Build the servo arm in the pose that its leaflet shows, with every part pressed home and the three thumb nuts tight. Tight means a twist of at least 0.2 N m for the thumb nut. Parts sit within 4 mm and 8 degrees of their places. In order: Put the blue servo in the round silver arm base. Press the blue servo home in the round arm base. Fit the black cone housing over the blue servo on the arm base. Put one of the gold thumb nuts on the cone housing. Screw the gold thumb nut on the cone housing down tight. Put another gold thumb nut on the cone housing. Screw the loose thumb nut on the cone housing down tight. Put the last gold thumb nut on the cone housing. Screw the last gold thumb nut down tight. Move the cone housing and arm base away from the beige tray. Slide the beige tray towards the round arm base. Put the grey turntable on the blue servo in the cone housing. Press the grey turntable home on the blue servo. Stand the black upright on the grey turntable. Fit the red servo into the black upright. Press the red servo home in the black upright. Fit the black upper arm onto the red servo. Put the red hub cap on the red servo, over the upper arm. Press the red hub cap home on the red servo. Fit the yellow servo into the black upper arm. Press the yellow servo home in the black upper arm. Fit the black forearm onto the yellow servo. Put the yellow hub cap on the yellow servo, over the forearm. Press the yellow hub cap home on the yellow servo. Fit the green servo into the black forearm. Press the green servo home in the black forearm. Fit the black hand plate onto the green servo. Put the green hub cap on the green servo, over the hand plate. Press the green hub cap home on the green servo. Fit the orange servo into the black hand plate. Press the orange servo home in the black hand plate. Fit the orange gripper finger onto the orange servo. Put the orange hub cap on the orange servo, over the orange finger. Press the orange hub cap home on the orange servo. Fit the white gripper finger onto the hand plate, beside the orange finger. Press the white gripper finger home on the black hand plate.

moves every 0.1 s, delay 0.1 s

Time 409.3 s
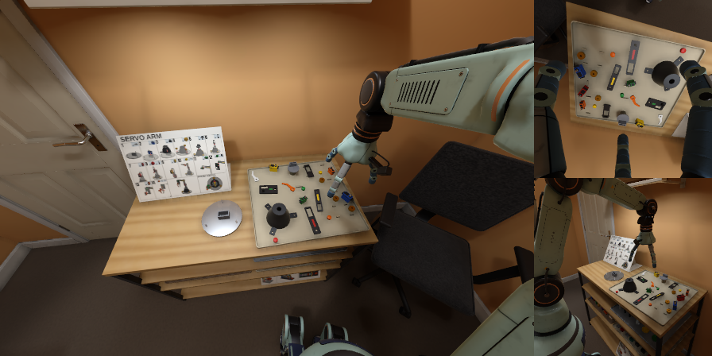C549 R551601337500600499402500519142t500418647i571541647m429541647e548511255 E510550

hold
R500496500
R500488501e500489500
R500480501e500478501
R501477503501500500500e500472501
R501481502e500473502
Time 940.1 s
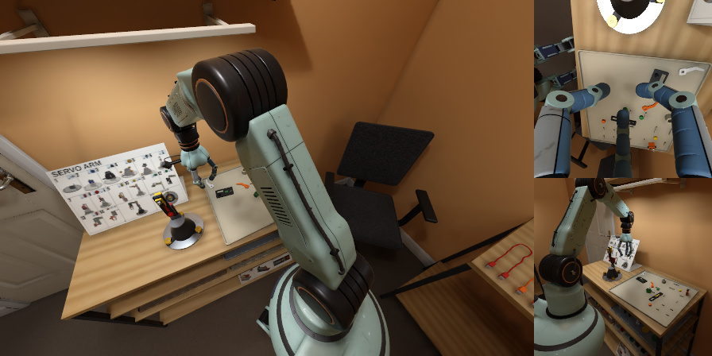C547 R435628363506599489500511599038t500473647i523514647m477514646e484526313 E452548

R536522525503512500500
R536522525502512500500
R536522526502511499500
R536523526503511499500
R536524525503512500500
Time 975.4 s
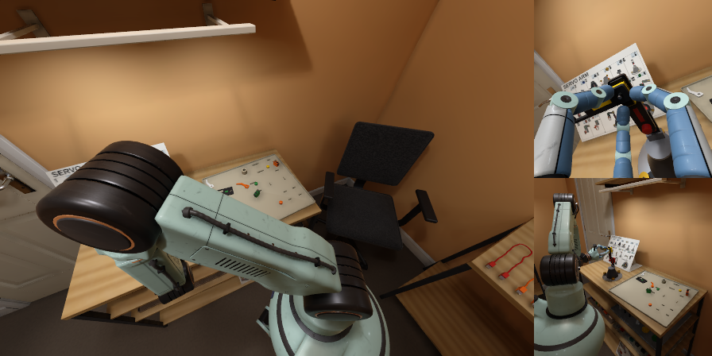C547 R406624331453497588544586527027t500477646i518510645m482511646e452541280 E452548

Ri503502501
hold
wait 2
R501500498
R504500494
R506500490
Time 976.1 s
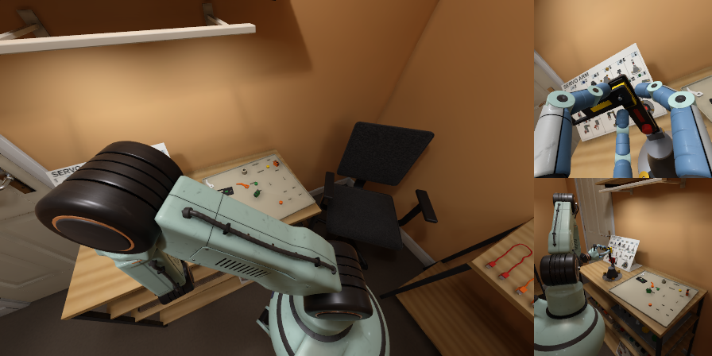C547 R406624330453497588544586527036t500474647i523513647m477513646e452541280 E452548

R507500486
R508501484
R508501487
R506501490
R503500495
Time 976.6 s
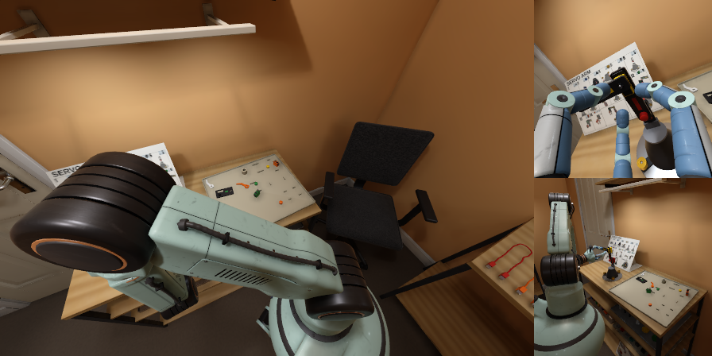C547 R410624324452497588544586527036t500474647i523513647m477513646e452540275 E452548

hold
hold
R502501499500501500500t500504500i497498500m503498500
R506501499500502500500t500508498i491495497m509495497
R512502504499506500500t500503500i497499500m503499500
R517503512498510501500t500508497i490495496m509495496
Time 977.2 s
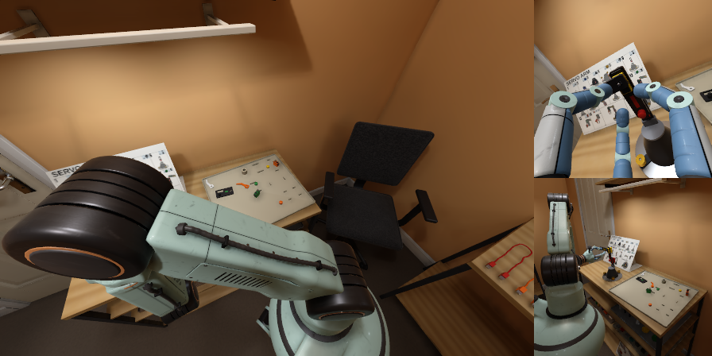C547 R412625322454497589544586526029t500478646i519511646m480511646e452541273 E452548

R520505522497513501500t500498501i502501501m498501502
R522506529496516500500m497502502
R523506532496517500500
R524506531496517501500
R525506528496517501500
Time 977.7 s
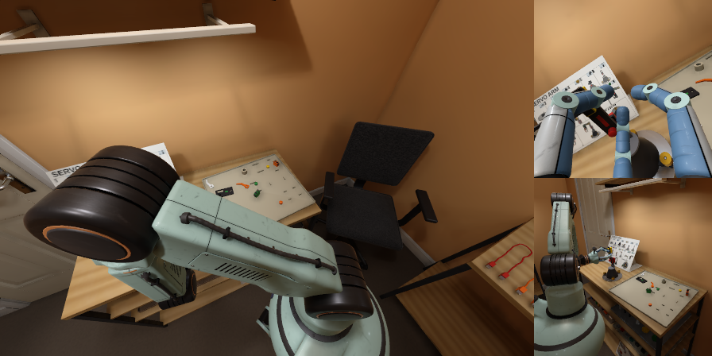C547 R424627335477502597548587510027t500478647i518510646m481511647e452541279 E452548

R526507526496517501500
R527507525496517502500
R527507523496517502500
R528507522496517502500
R528508520495517503500
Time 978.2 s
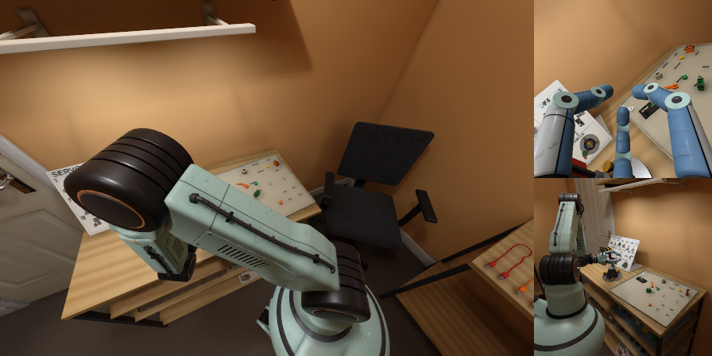C547 R439631349509509599545588488028t500477647i519511646m481511647e453541288 E452548

R527508517495517504500
R528509516495518504500
R527509515495517504500
R528509514495517504500
R527508512496517504500
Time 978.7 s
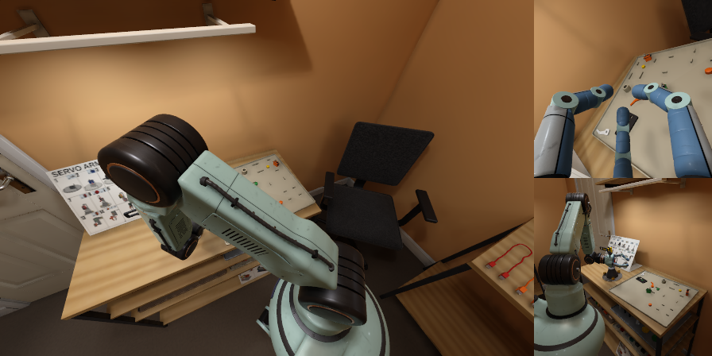C547 R455636358539519590532589467028t500477647i519511646m481511647e456541297 E452548

R526509510496517505500
R524509509496516506500
R524510508496516506500
R524510507496517506500
R523510506496517507500
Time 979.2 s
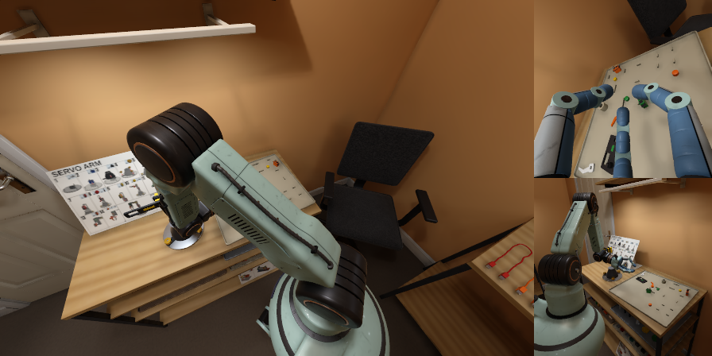C547 R470642363562530572510588454028t500477647i519511646m481511647e460541306 E452548

R520509505496516507500
R519509504497515507500
R518509503497516508500
R517509503497516508500
R516510504498516508500
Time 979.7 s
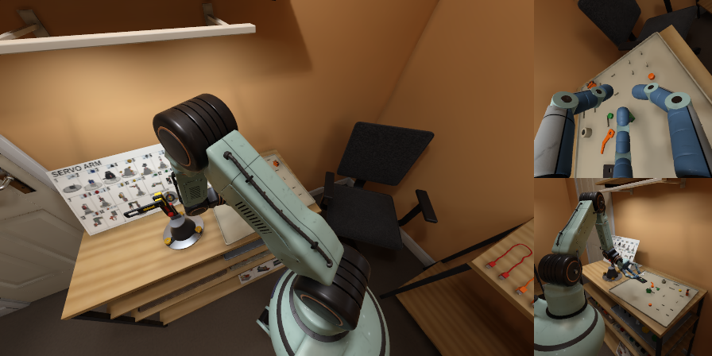C547 R482647365576544548483585450028t500477647i519511646m481511647e465541314 E452548

R515510504498515509500
R513509504498515509500
R512508503499515509500
R511508504499515509500
R509508505499515509500
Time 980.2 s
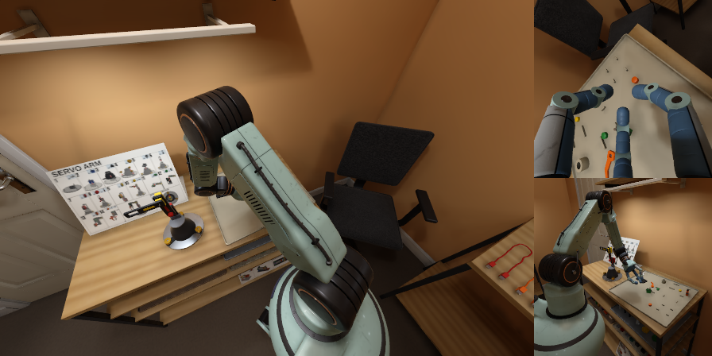C547 R490653366578558524456578456028t500477647i519511646m481511647e472541322 E452548

R508508505500515510500
R508507506501515510500
R507506507501515510500
R506506508501514510500
R505506509501514510500
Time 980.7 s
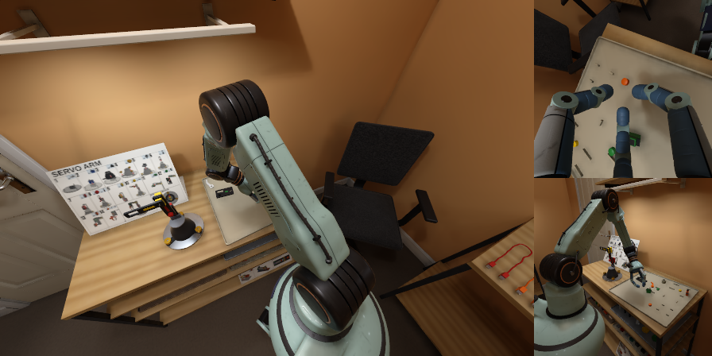C547 R494657368570571503432568473028t500477647i519511646m481511647e479541328 E452548

R505505510502514510500
R505504512503515510500
R505503513503515510500
R504502514503514510500
R504502515504513510500
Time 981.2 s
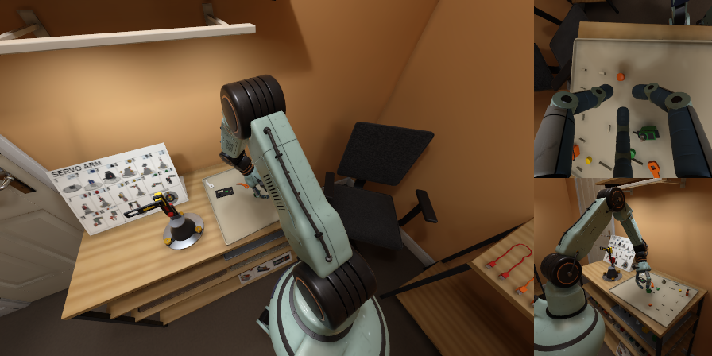C547 R496661374554583489416554497028t500477647i519511646m481511647e487540333 E452548

R504501516504513510500
R505500517504514510500
R506499520505514510500
R507498521506514510500
R507497521506513509500
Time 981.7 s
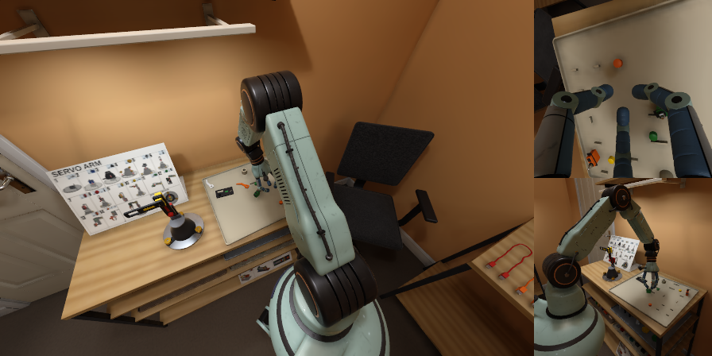C547 R498661383534593484410537524028t500477647i519511646m481511647e496539337 E452548

R507496522506513509500
R509495523506514509500
R511494525507514509500
R512493526507513509500
R512493527507513508500
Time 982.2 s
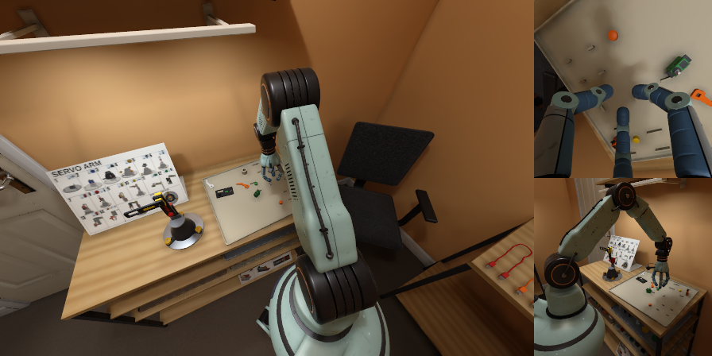C547 R502659396514598489416518550028t500477647i519511646m481511647e505538340 E452548

R510496529507512507500
R504500531506509506500
R497507535504506504500
R491514538502504502500
R485518541502502501500
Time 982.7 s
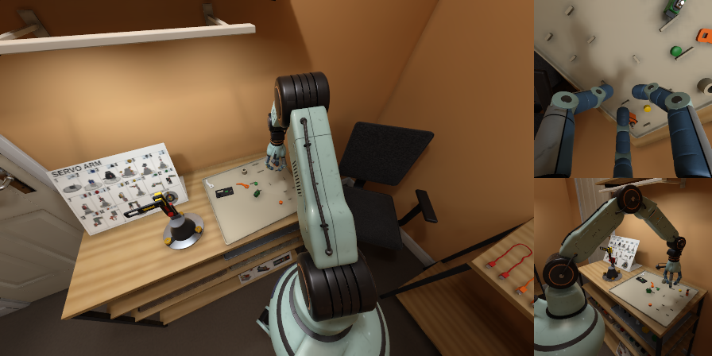C547 R505658413501600498426502567028t500477647i519511646m481511647e511543345 E452548

R483520542
R484520538
R486517533
R489512524
R493508514
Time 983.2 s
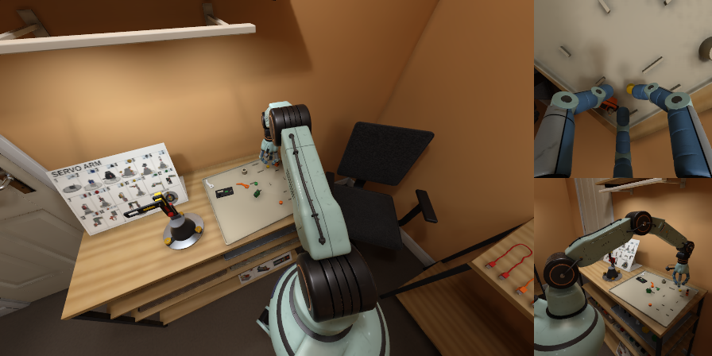C547 R497668434500600499427501568028t500477647i519511646m481511647e508567358 E452548

R496504507
R499501502
hold
hold
R500504500
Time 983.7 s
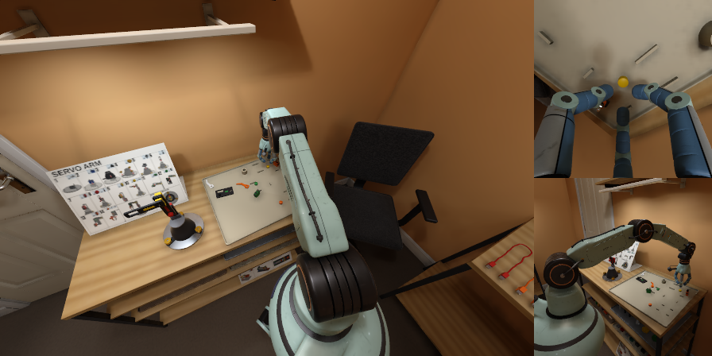C547 R495670438500600500427500568028t500477647i519511646m481511647e508573360 E452548

R500509500
R500514500
R500517500
R500518500
R500517499500499501500
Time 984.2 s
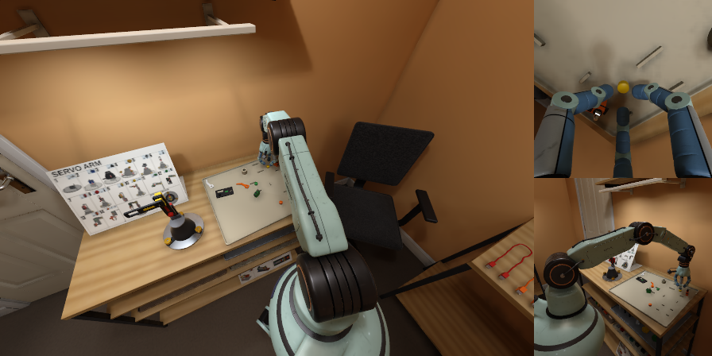C547 R495676438500600500427500568028t500477647i519511646m481511647e507577360 E452548

R500512500
R500506500500500500500
hold
hold
R500500500
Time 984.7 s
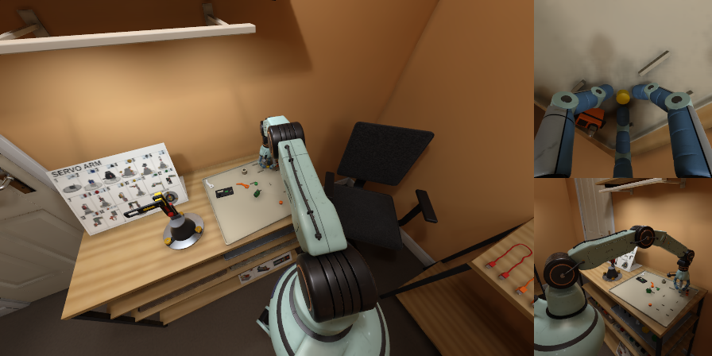C547 R495681438499600499427500568028t500477647i519511646m481511647e508580361 E452548

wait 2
R500501500
R500502500
hold
R500501500
R500502500
R500502501
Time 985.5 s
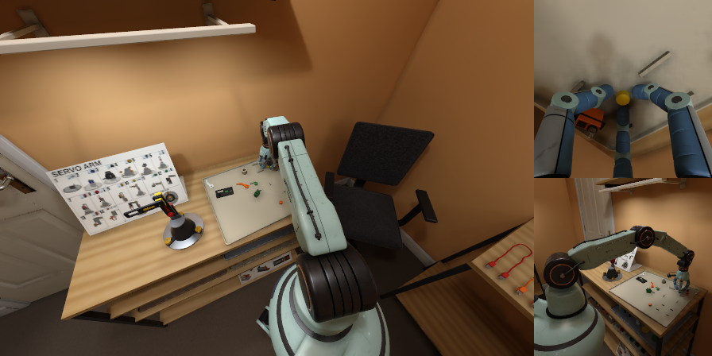C547 R495682438499600499427500568028t500477647i519511646m481511647e507581361 E452548

R500500500
hold
hold
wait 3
Rt500505500i496498500m505497500
hold
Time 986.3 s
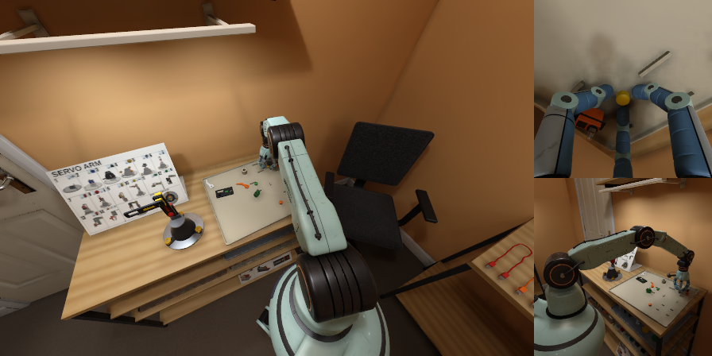C547 R495682438500600499427500568028t500478647i519511646m481511647e507581361 E452548

R500501500t500506500i496498500m505497500
Rt500505500i496498500m505497500
Rt500505500i496498500m505497500
Ri496497500m503498500
R500502500t500503498i497498498m504498497
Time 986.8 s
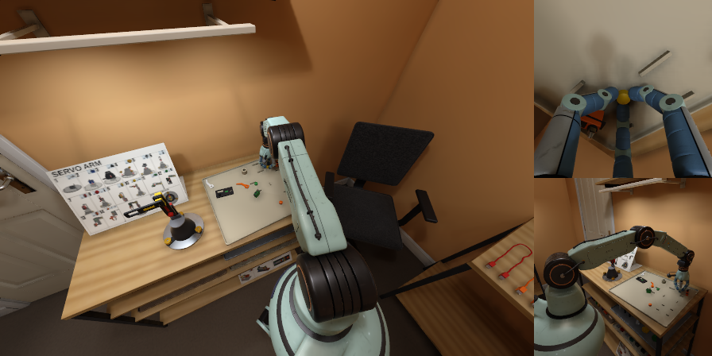C547 R495682438500600500427500568015t500485647i514508647m487508648e507581361 E452548

R500502500t500506496i493496495m508495495
Rt500507496i492495495m509495495
hold
R500500500
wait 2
R500499500
R500496500
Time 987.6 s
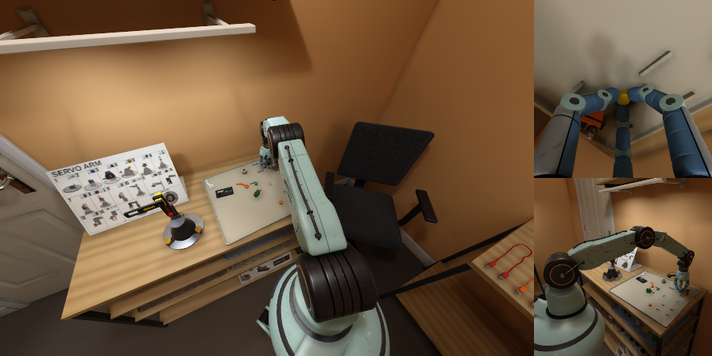C547 R495682438500600499427500568013t500486646i513508646m488507646e507581361 E452548

R500490500
R500484499
R502479495
R504475490
R508474481
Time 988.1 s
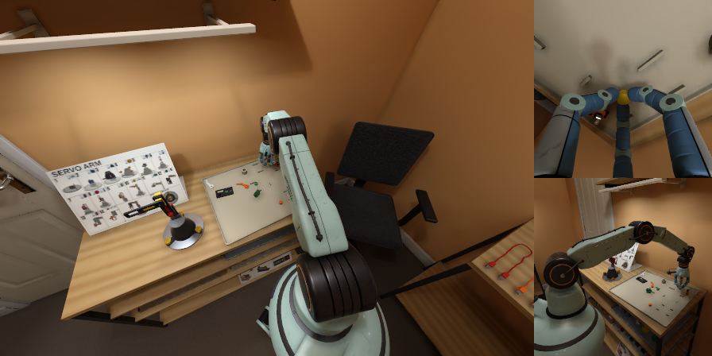C547 R496674437499600500426500568013t500486646i513508646m488507646e508575360 E452548

R512475471
R515476463
R517478459
R516480458499499499500
R513483460498498498500
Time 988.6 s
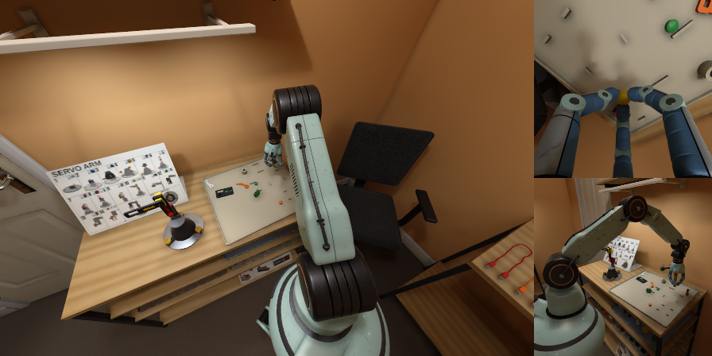C547 R503661419499600500426499568013t500486646i513508646m488507646e510550350 E452548

R505489464496495497500
R498496468495491495500
R492502472493489493500
R488506474493487493500
R486508475493486492500
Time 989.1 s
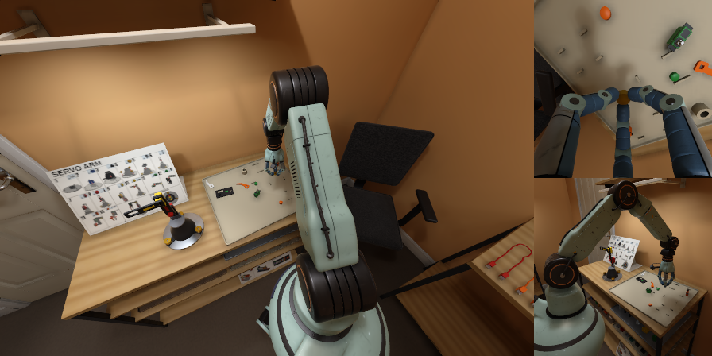C547 R503658400508599493418510556013t500486646i513508646m488507646e508538340 E452548

R486507476492486492500
R487505477493486492500
R489504478494486492500
R491503479494486491500
R492503479494486491500
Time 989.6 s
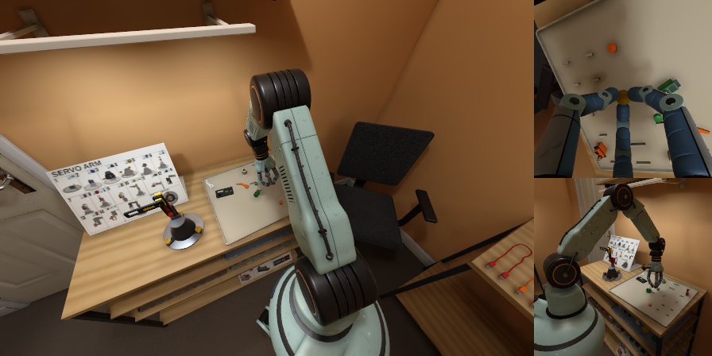C547 R497661387526596486409529530013t500486646i513508646m488507646e499539338 E452548

R492502480494485491500
R492501481495486492500
R493501482495486491500
R494499484495485491500
R494498485496485491500
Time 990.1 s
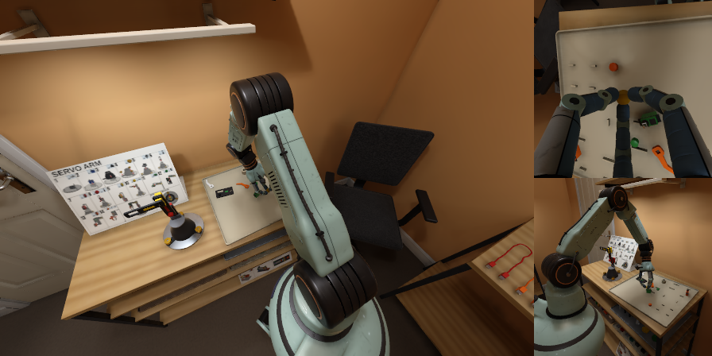C547 R494662377546588487411546500013t500486646i513508646m488507646e490540335 E452548

R494497486497486491500
R494497486497486490500
R494497487497485490500
R493496489497485490500
R493495490498485491500
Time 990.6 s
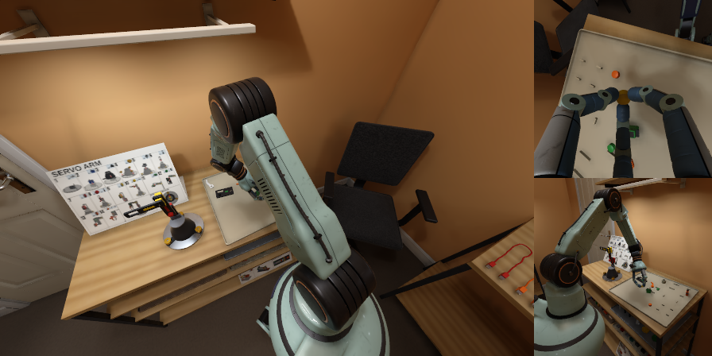C547 R491659369563578497425560473013t500486646i513508646m488507646e482540330 E452548

R493495491498485491500
R492494492498485490500
R492493492499485490500
R492494493500486491500
R490493494500486491500
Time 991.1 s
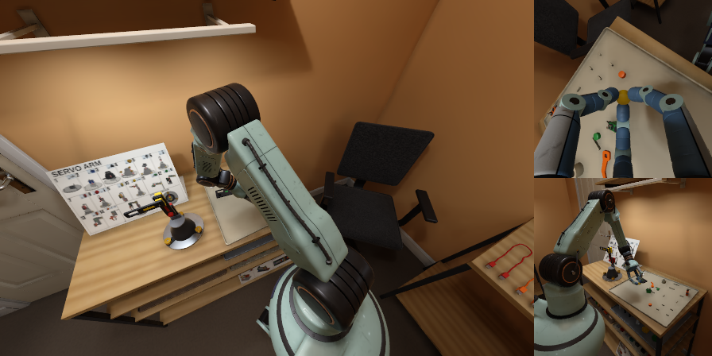C547 R487656365574566515447570453013t500486646i513508646m488507646e474541324 E452548

R489492494500485491500
R488492495500484491500
R487492496501484491500
R486492495501485491500
R485491495501485492500
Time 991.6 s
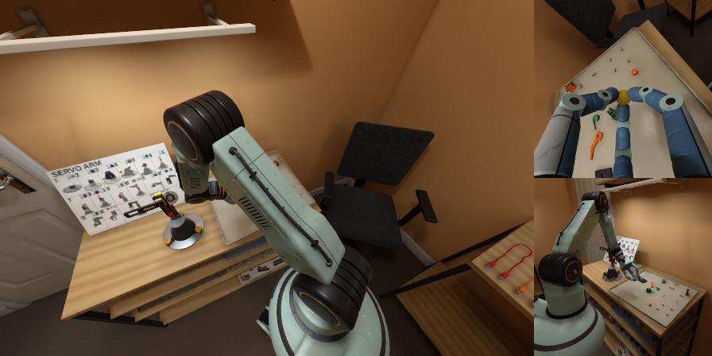C547 R481651364576553537475577441013t500486646i513508646m488507646e467541317 E452548

R484491495502485492500
R483491495502484492500
R481491495503484493500
R481491494503485493500
R480491493503485493500
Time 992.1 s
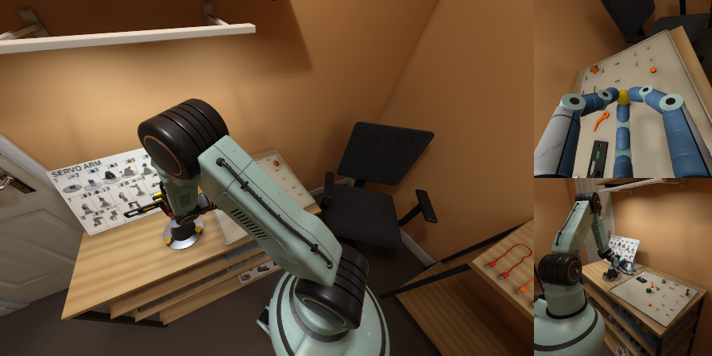C547 R471645362569540561504581442013t500486646i513508646m488507646e461541309 E452548

R478490493503484493500i493494496
R477490491504483493500
R476491490504483493500
R476491489504484494500
R475491489504484495500
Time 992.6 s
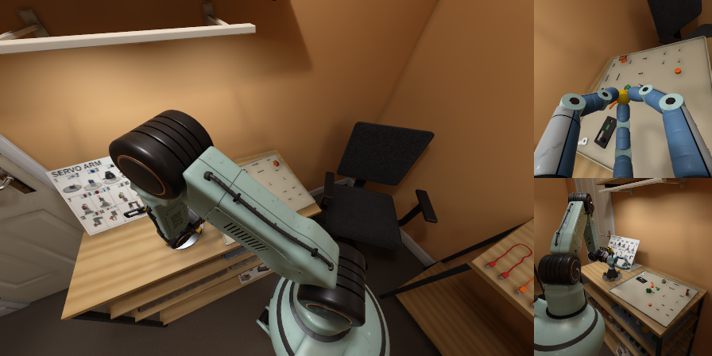C547 R458640358551528581532582452013t500486646i514507646m488507646e457541300 E452548

R474491487504484495500
R474491485505484495500
R474491484505484495500
R473491482505483495500
R474491480505483496500
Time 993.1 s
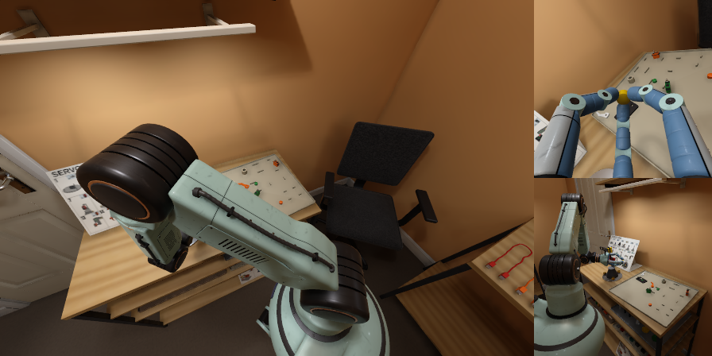C547 R443634350526517595552581472013t500486646i514507646m488507646e454541290 E452548

R473491478505483497500
R473491477505483497500
R473492476505483497500i492496496m507494496
R474492473505483497500
R476492471505483498500
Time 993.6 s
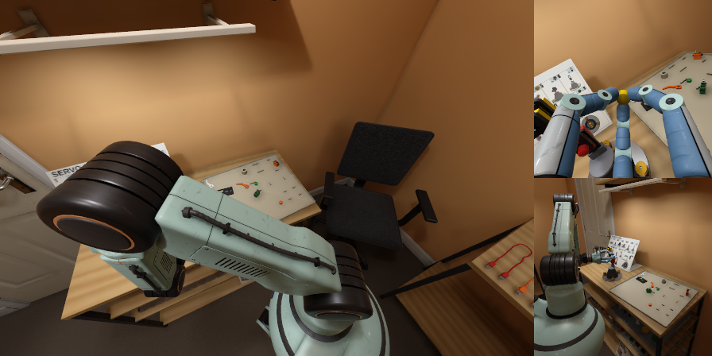C547 R427629338495507600562579498013t500486646i513508646m488507646e452541280 E452548

R476492469504483498500
R476493469504483499500
R477494477504485499500
R479494486504488499500
R482496497503491499500
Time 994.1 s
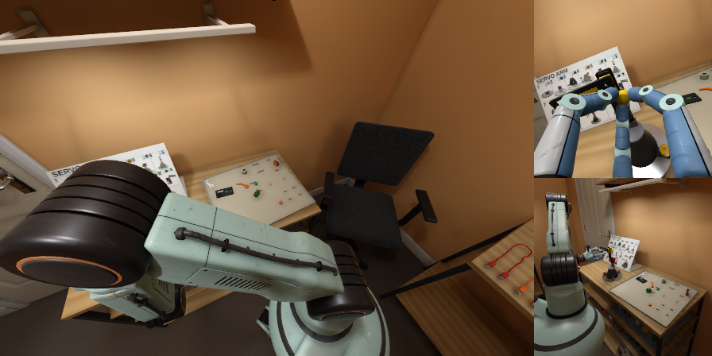C547 R413625323466500594561576522013t500486646i513508646m487506646e452540272 E452548

R487498505501494500500
R492499508i492494496m508496496
R496499507
hold
hold
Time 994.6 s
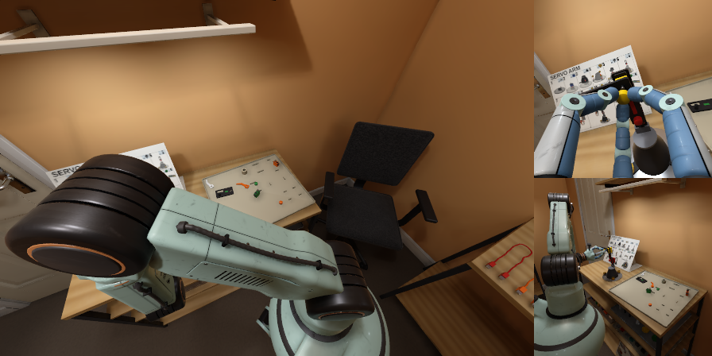C547 R407624325460498591559576528013t500486646i513508646m488507646e452540274 E452548

R500500500501500500500
hold
hold
R499500503
R498499505500499500500
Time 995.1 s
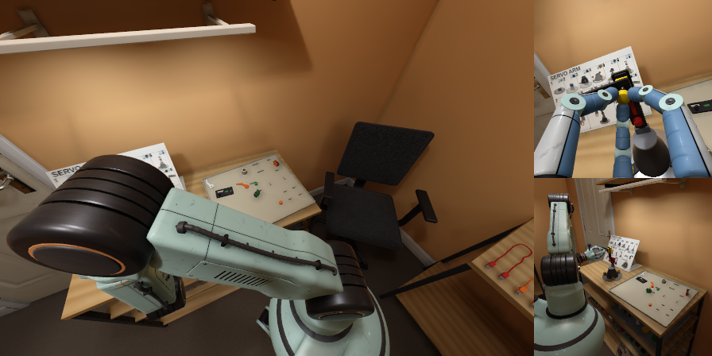C547 R407624325459498591559575528013t500486646i513508646m488507646e452541274 E452548

R497499507
R497499507
hold
hold
hold
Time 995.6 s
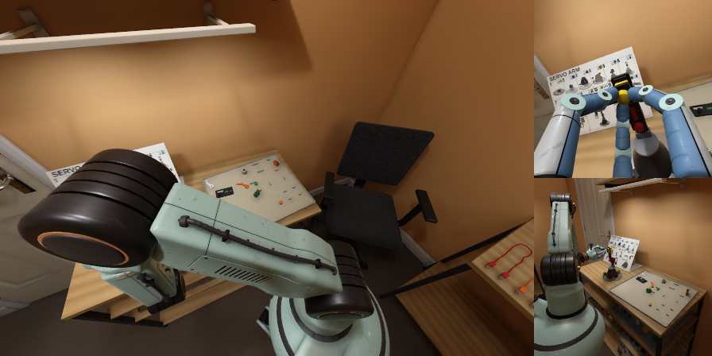C547 R406624328459498591559575529013t500486646i513508646m488507646e452541276 E452548

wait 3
R499500501
hold
R499500502
hold
R499500502
